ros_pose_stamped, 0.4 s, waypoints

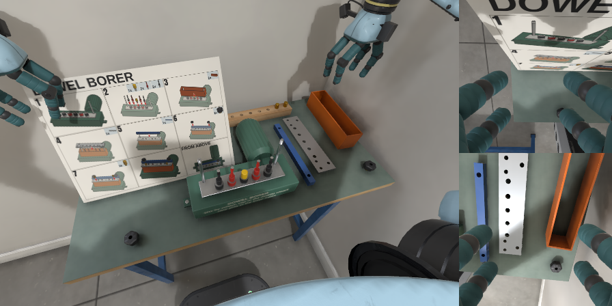R 493 -449 1026, -1 2 -100, 10 -99 -2, 70, tips 19 -43 131, 19 43 131, -19 43 131, -19 -43 131. L 509 239 1055, 0 0 -100, 0 -100 0, 45, tips 19 30 131, 19 -30 131, -19 -30 131, -19 30 131. Base. Head -17 52. Camera 125 -23 1295, 59 -18 -79, -29 -96 0
right_pose: {position: {x: 0.4927, y: -0.4487, z: 1.0258}, orientation: {x: -0.999, y: -0.050, z: 0.005, w: 0.012}}
right_gripper: {position: 0.0698}
right_thumb: {thumb_x: 0.0186, thumb_y: -0.0431, thumb_z: 0.1309}
right_index: {index_x: 0.0186, index_y: 0.0429, index_z: 0.1309}
right_middle: {middle_x: -0.0186, middle_y: 0.0431, middle_z: 0.1311}
right_ring: {ring_x: -0.0186, ring_y: -0.0429, ring_z: 0.1312}
left_pose: {position: {x: 0.5094, y: 0.2388, z: 1.0547}, orientation: {x: -1.000, y: 0.000, z: 0.000, w: 0.000}}
left_gripper: {position: 0.0448}
left_thumb: {thumb_x: 0.0186, thumb_y: 0.0305, thumb_z: 0.1311}
left_index: {index_x: 0.0186, index_y: -0.0305, index_z: 0.1313}
left_middle: {middle_x: -0.0186, middle_y: -0.0305, middle_z: 0.1313}
left_ring: {ring_x: -0.0186, ring_y: 0.0302, ring_z: 0.1311}
base: {forward: 0.0000, left: 0.0000, turn_left: 0.000}
head: {pan: -0.295, tilt: 0.907}

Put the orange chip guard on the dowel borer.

right_pose: {position: {x: 0.5176, y: -0.5137, z: 0.9253}, orientation: {x: -1.000, y: 0.028, z: -0.001, w: 0.001}}
right_gripper: {position: 0.0700}
right_thumb: {thumb_x: 0.0186, thumb_y: -0.0433, thumb_z: 0.1309}
right_index: {index_x: 0.0186, index_y: 0.0432, index_z: 0.1309}
right_middle: {middle_x: -0.0186, middle_y: 0.0431, middle_z: 0.1316}
right_ring: {ring_x: -0.0186, ring_y: -0.0432, ring_z: 0.1312}
left_pose: {position: {x: 0.5096, y: 0.2386, z: 1.0547}, orientation: {x: -1.000, y: 0.000, z: 0.001, w: 0.000}}
left_gripper: {position: 0.0446}
left_thumb: {thumb_x: 0.0186, thumb_y: 0.0304, thumb_z: 0.1303}
left_index: {index_x: 0.0186, index_y: -0.0308, index_z: 0.1314}
left_middle: {middle_x: -0.0186, middle_y: -0.0308, middle_z: 0.1314}
left_ring: {ring_x: -0.0186, ring_y: 0.0309, ring_z: 0.1314}
head: {pan: -0.293, tilt: 0.907}
